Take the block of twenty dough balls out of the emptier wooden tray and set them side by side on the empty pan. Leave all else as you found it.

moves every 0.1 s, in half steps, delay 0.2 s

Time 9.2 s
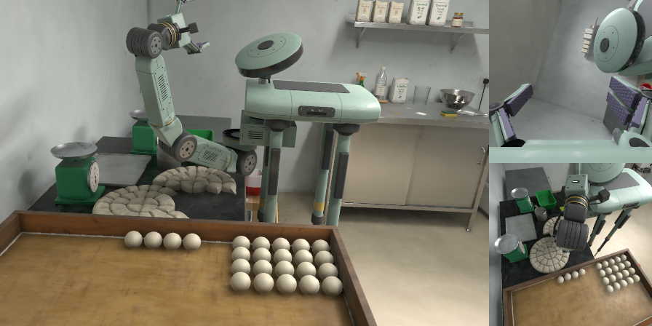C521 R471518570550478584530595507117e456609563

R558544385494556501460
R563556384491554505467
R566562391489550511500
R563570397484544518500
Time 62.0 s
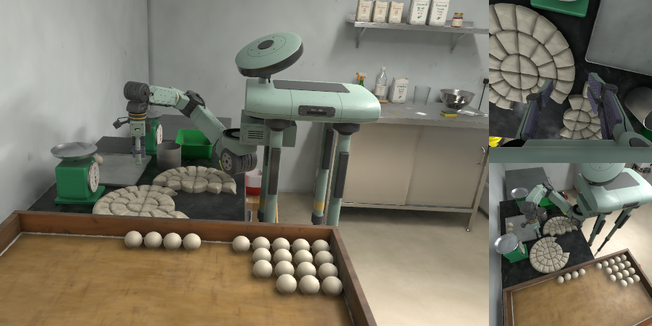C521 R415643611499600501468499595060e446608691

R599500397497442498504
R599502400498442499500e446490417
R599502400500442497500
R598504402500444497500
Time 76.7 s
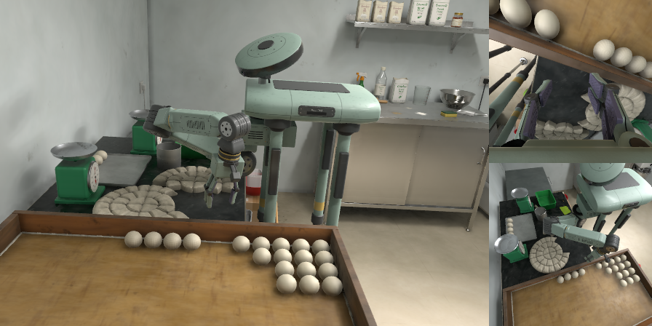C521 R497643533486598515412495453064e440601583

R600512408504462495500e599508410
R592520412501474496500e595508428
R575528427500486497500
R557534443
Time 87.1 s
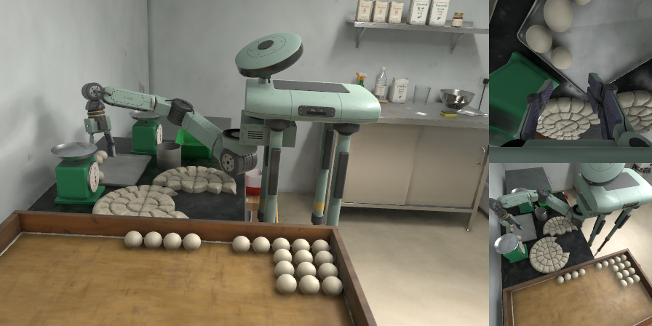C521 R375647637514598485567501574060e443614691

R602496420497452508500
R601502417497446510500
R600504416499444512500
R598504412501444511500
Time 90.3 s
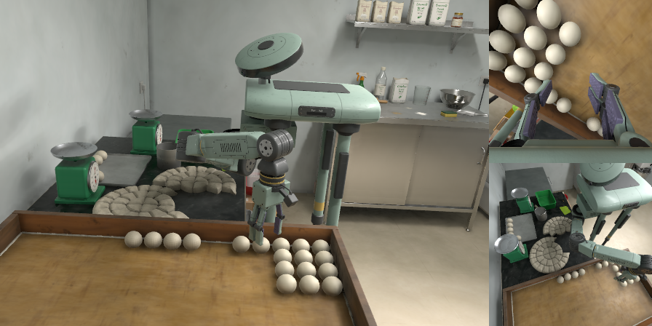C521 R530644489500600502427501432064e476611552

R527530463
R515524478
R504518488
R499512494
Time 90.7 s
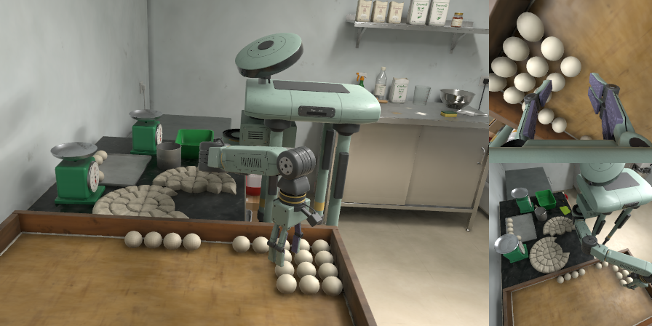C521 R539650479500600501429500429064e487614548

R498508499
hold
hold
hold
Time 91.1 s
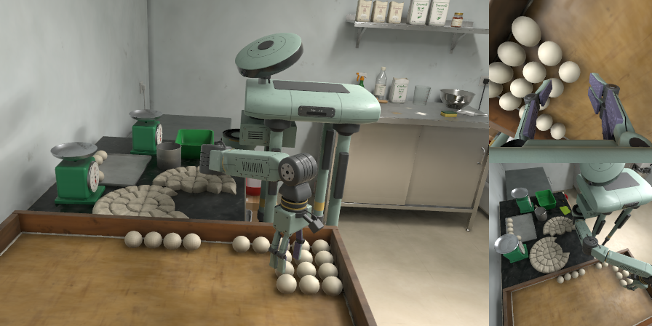C521 R539652478500600500429500429065e486615548

R500530500
R501562498
R501574498
R500562500
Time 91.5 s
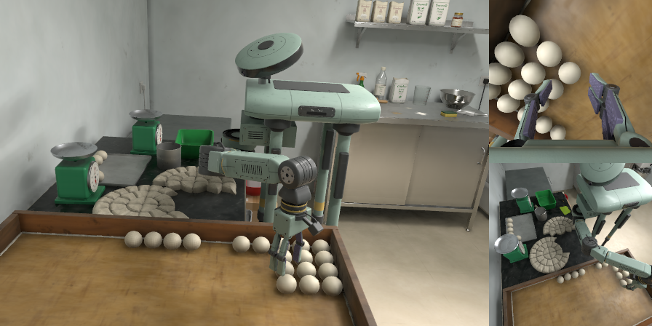C521 R539659478500600500429500429064e484618547

R499546502
R499532502
R500514500
hold
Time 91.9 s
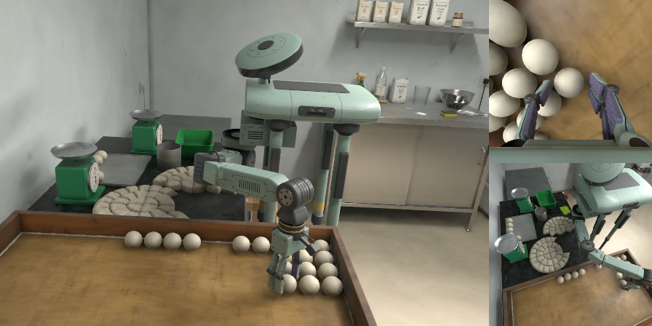C521 R539669478500600500429500429065e482622546

hold
R502500501500500500479
hold
R500502500
hold
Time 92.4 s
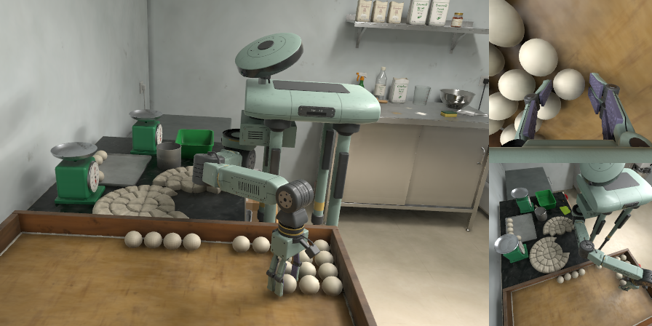C521 R539669478500600500429500429064e481623546

hold
hold
hold
hold
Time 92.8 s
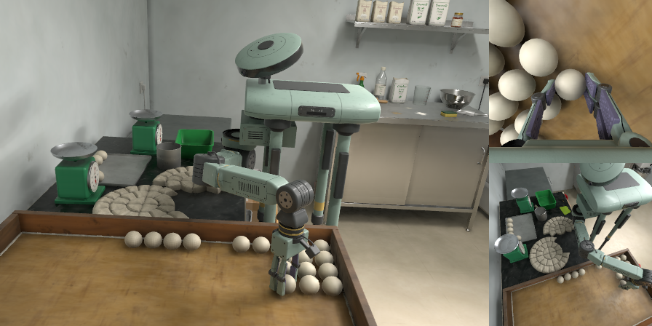C521 R539670478500600500429500429048e481623546

hold
hold
hold
hold
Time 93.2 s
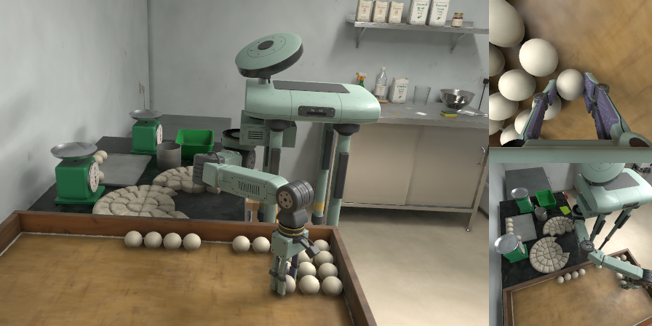C521 R539670478500600500429500429044e481623546

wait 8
R500472500
R499438502
R489402514
R471392530
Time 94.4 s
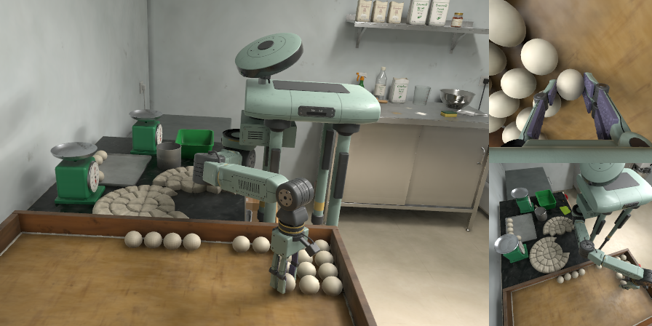C521 R539664478500600500429500430044e482620547

R441406553500506500500
R416432574500514500500
R399458586500528500500
R397480589503540500500
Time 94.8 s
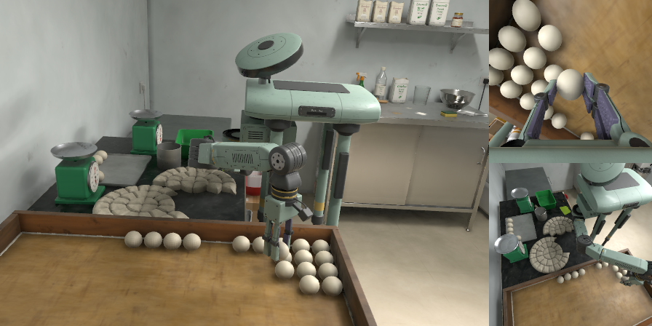C521 R528645488500600499426499433044e471610554

R395496588503550500500
R392502588503556500500
R393504587503558500500
R396504586503558500500
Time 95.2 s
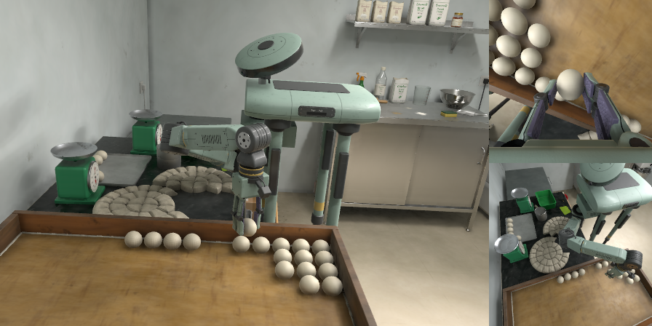C521 R507643507500600499408499460044e448606571

R393504587503560500500
R393504587503560500500
R398504590503558500500
R400502597503558500500
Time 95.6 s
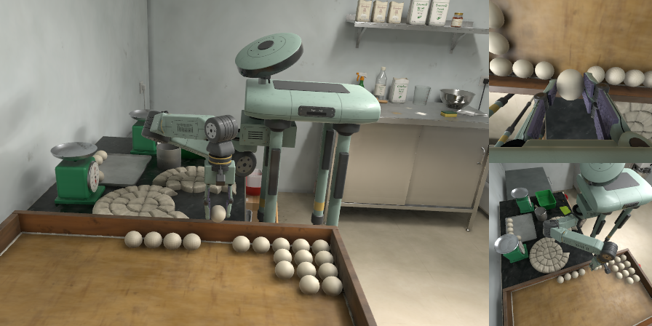C521 R486643525500600499400500501044e432604594

R406498599503558500500
R407496602503560500500
R408498603501560498500
R411500603501558498500e492512636
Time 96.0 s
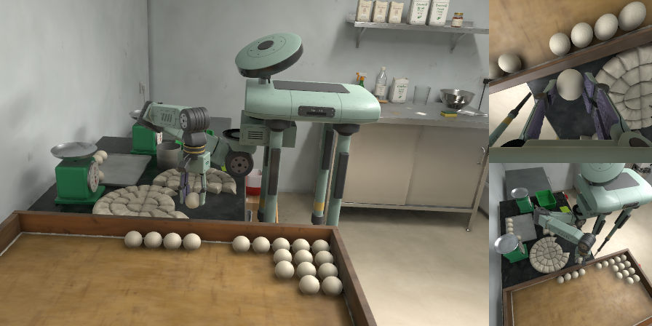C521 R466643545500600499409500541044e424603623

R409502602502558501500e501516631
R408502603502558501500
R408500603503560500500
R412500599503558500500
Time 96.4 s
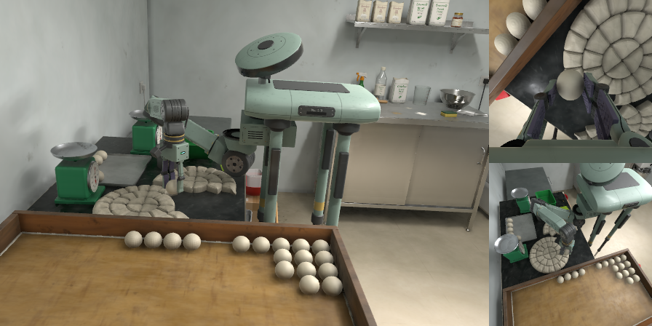C521 R448643567500600499433501575044e424606651

R406498599502558501500
R405498598500558500500
R406500599500558500500e543520587
R409504602503558500500e543518577
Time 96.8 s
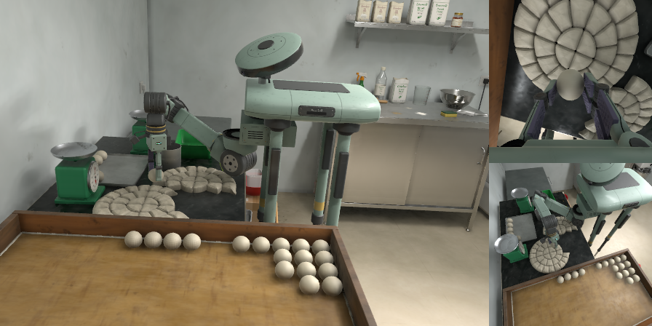C521 R429643588500600499469501595044e432609674

R408504603502560501500e545514569
R407502602502560501500
R404498600502558501500
R404498600502558501500
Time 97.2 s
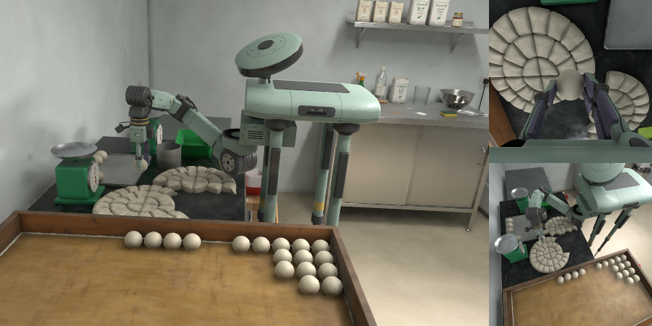C521 R411643608500600499510501599044e441612688

R406500594502558501500
R402502596502558501500
R401504587502550501500
R399510583502544501500
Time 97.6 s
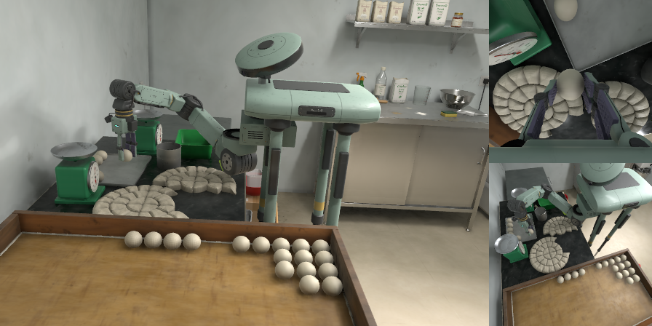C521 R392643629501600500549500587044e447612693

R405520572500532503500
R414530564500520503500
R429544551500510503500
R442556541e480536497
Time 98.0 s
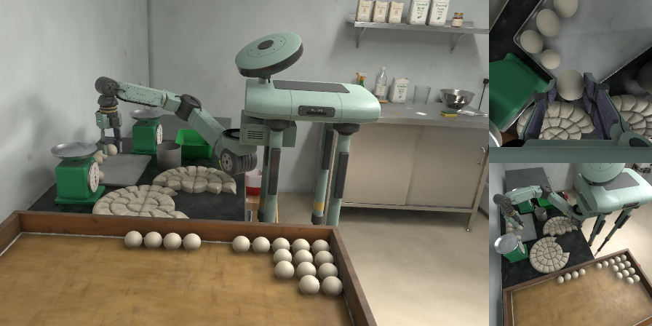C521 R373647644501600499568500573044e444614692

R462566526
R479568511502500501500
R490564503
R495556496
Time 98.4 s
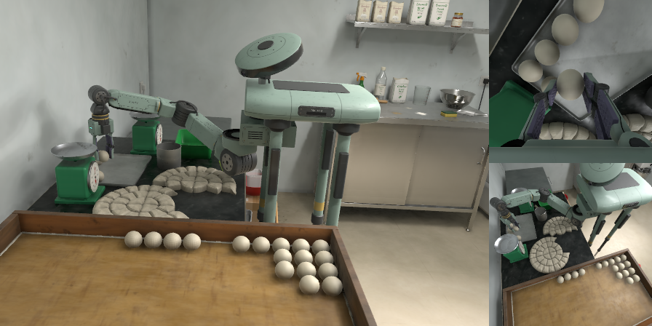C521 R364659651501600499570500571044e441621692

R497548495
R497538495
R497528498
R498518499500500500516
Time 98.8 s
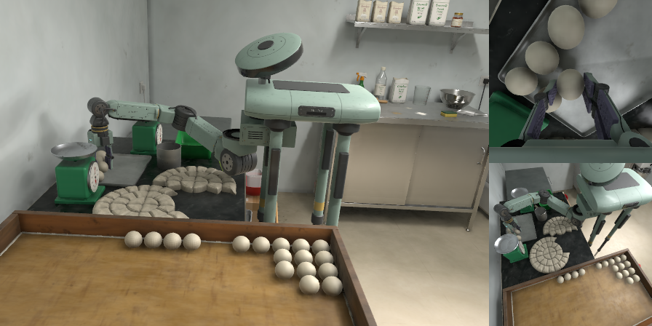C521 R363670650500600500570500571044e441626693

R498510499
hold
R500502500
hold
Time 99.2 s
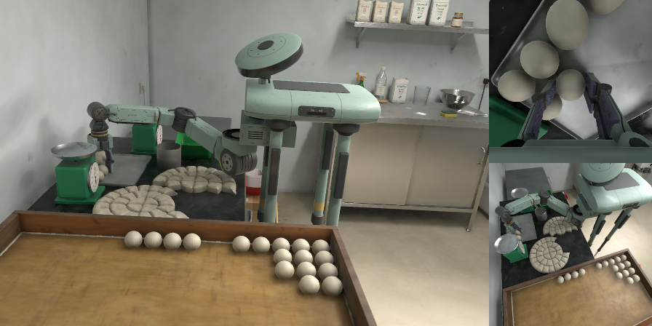C521 R363672650500600500570500571057e440627693

hold
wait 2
R500462500
R503422500
R519394489
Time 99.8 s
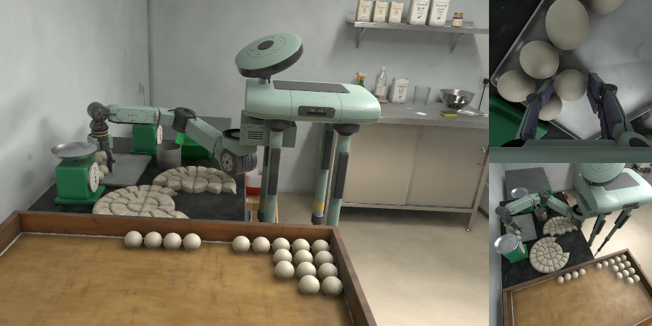C521 R363672650500600500570500571060e441626693

R537392476500498500500
R565406457500492500500
R587428441500484500500e524468509
R600456431500470500500
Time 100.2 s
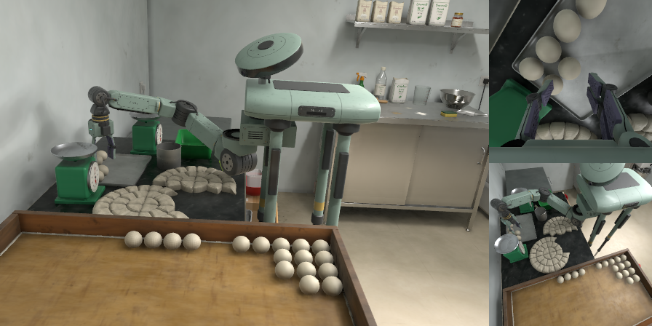C521 R368651646500600500569500572060e443615691

R602478425501458498500
R604494419500448497500
R603502418500444497500
R599504420500444497500
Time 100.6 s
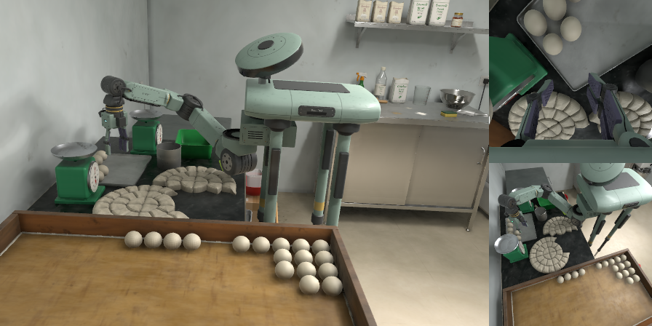C521 R389642631499600501550500586060e447612694

R597502419500444497500
R596502418498444496500e471506475
R593502418497444498500e463508466
R593502415498442499500
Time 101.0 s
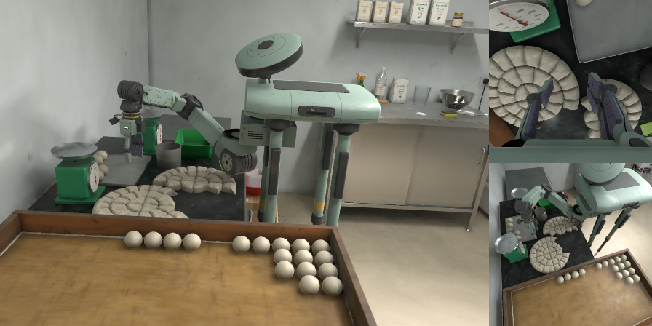C521 R409642615499600501513499599060e444612691

R593500418500444497500
R593500418500444497500
R593500415498444499500
R597502413498442499500
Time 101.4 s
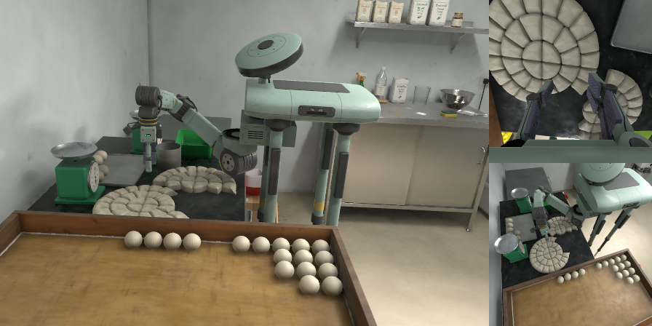C521 R428642597499600501473499596060e436610680

R597504413500442497504e456488404
R595504415500444497500e459488394
R595502415498444499500
R593502415498444499500
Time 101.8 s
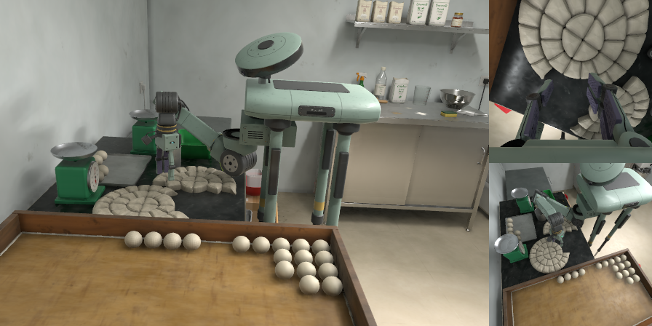C521 R447643580500600501437499577063e427606661

R594502413498444499500
R594502413498444499500
R594500413498444499500e496506354
R595500412498442499500e500526342
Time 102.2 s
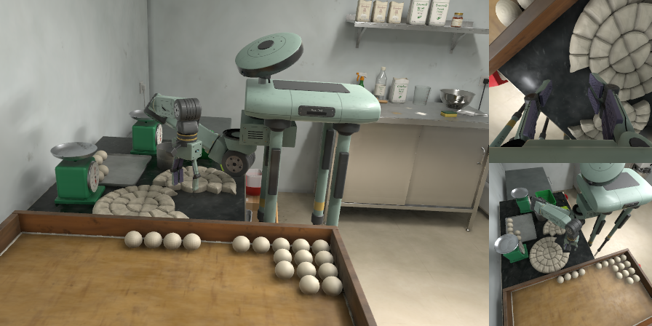C521 R466643562499600501412499547064e424601635

R595502412500444497500e518520348
R595502412498444499500e535506365
R594500413498444499500
R591500414498444499500
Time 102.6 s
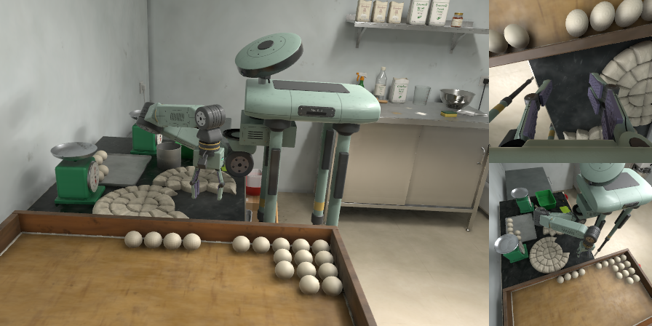C521 R486643544500600501400500508064e428604604

R592500412498444499500
R592500412497444498500
R595500415497444498500
R598502412498446499500
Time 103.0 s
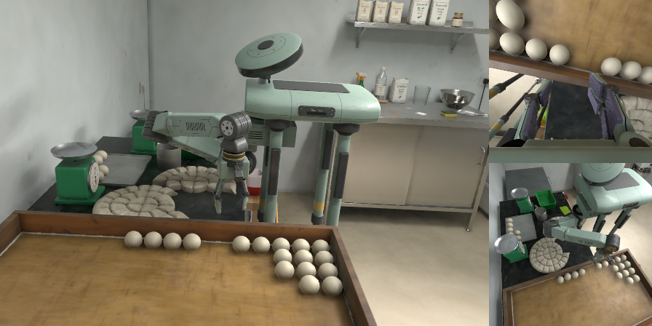C521 R505643526500600501405500468064e441605580

R597506413497452500500
R593512415497462500500
R581516424497474500500
R566524435497486500500
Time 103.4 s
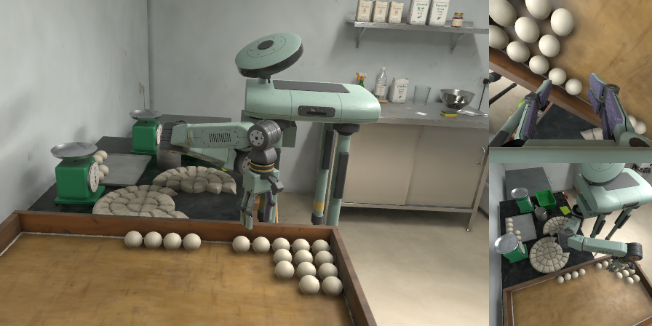C521 R525643508500600501423501436064e461607561

R551530448
R531532464
R517526478497500498500
R507518488
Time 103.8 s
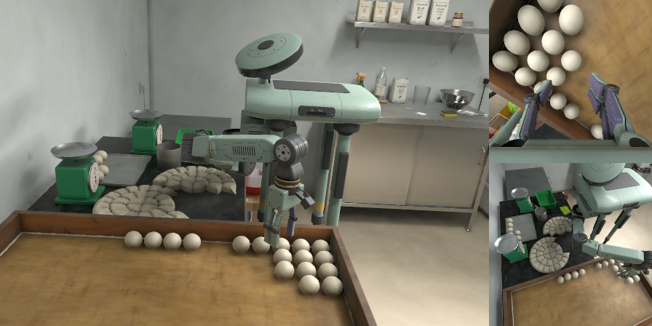C521 R538648496499600501430500429064e474610553

R501512496
hold
hold
hold
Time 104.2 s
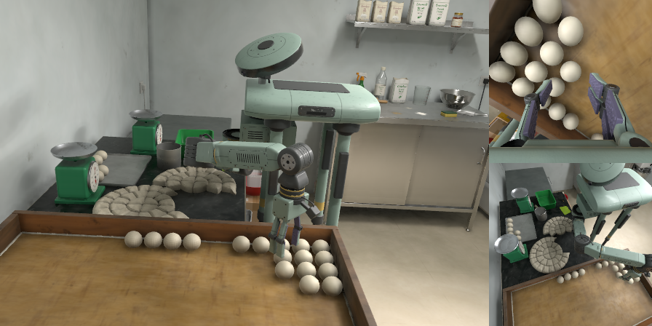C521 R539652494500600500430500429064e474612552

hold
R498534499
R498566499
R498578499
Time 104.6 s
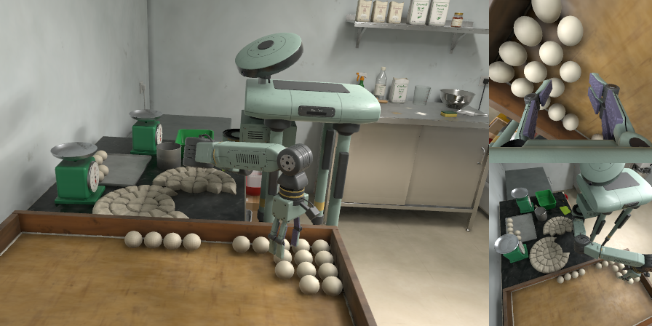C521 R539654493500600500430500429064e473613552

R500564500
R500546500
R497530500500500500480
R500516500
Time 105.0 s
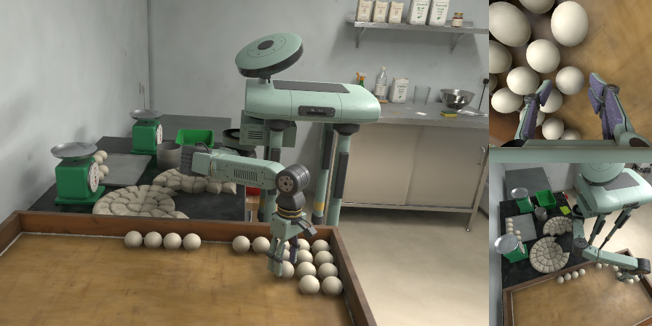C521 R539668493500600500430500429064e470619551

R500506500
hold
hold
hold
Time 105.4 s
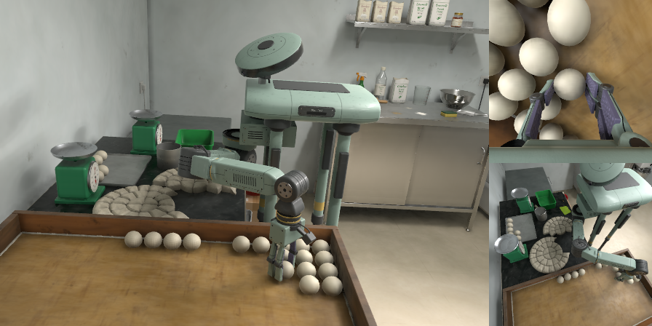C521 R539670493500600500430500429050e470620551

hold
hold
hold
R500500500500500500497
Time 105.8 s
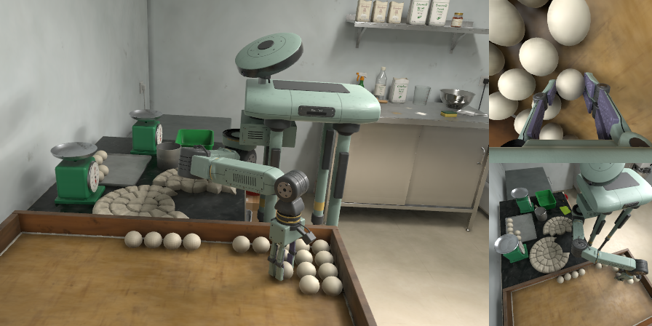C521 R539670493500600500430500429045e470620551

R500500500500500500496
R500500500500500500509
R500500500500500500490
R500500500500500500515
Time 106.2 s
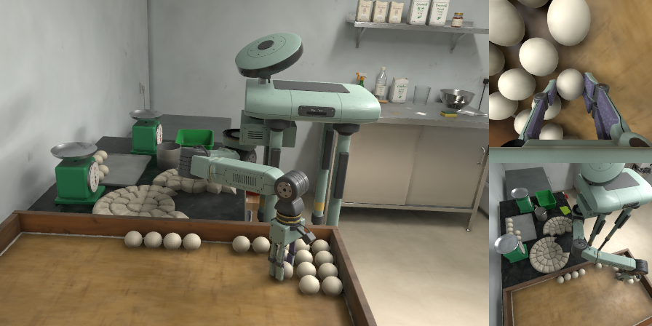C521 R539670493500600500430500429043e470620551

R500500500500500500490
R500500500500500500497
hold
hold
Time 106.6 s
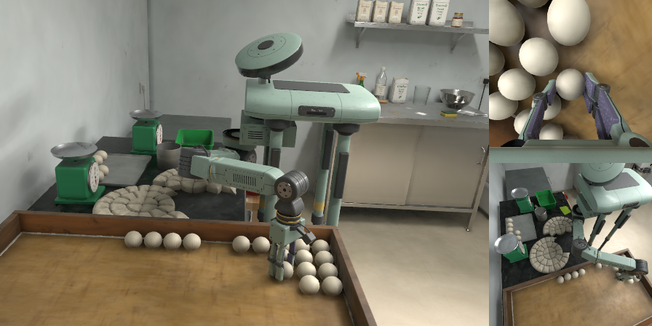C521 R539670493500600500430500429045e470620551

R500502500500500500490
hold
hold
R500502500500500500515
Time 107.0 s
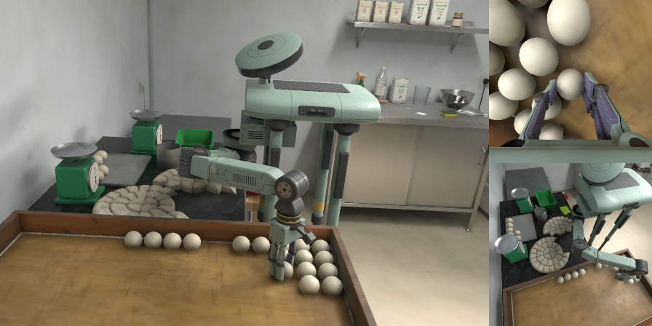C521 R539670493500600500430500429043e470620551

hold
hold
R500500500500500500490
R500498500500500500492
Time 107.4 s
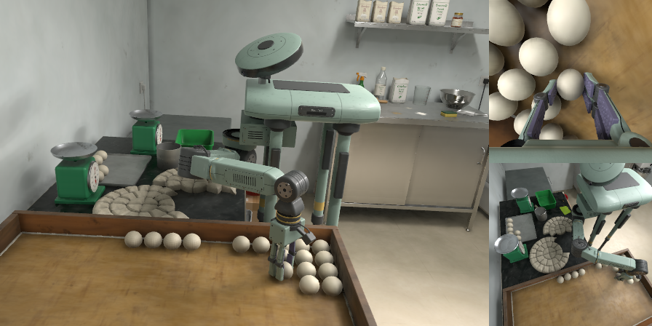C521 R539670493500600500430500429052e470620551

hold
hold
R500500500
hold
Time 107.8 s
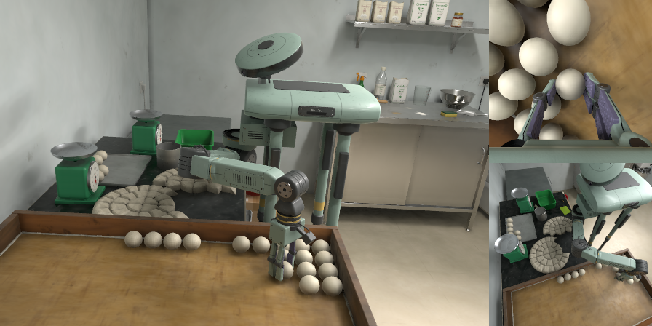C521 R539670493500600500430500429045e470620551

hold
hold
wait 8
R500470500
R496436502
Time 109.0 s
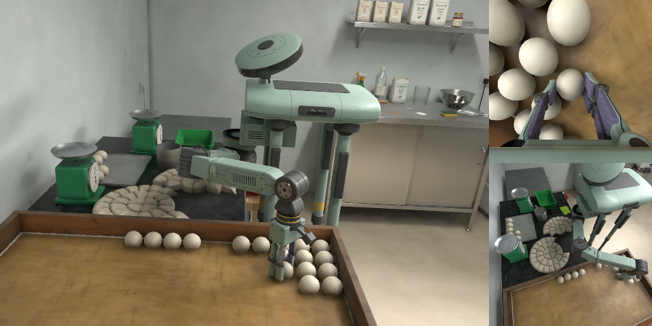C521 R539670493500600500430500429044e470620551

R483402509e500462513
R462392519500502500500
R430406537500508500500
R407432554502514501500
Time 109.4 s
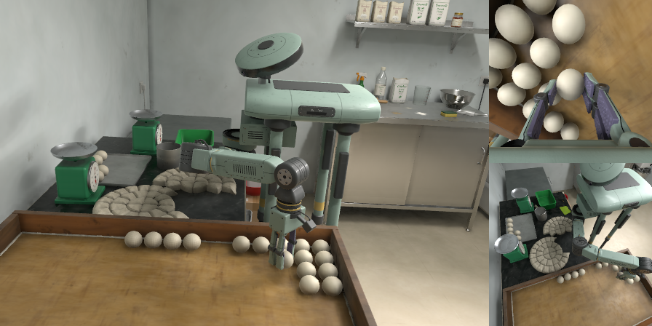C521 R536655495500600500429500429044e469612554

R390462566502526501500
R383484571502538501500
R381496569503548500500
R381498567503556500500
